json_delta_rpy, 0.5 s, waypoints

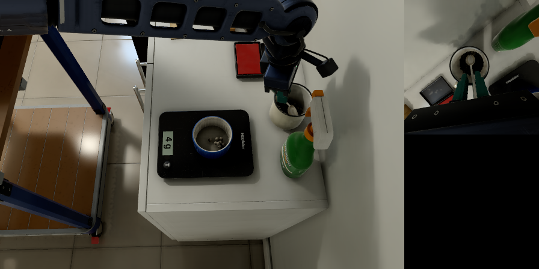R 101 930 90, 8 21 -97, 91 -41 -2, 17. Camera 455 748 679, -40 0 -92, 2 100 -2

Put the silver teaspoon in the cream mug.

{"arm": {"position": {"x": -1.6, "y": -7.1, "z": 46.9}, "grip": 0.50}}
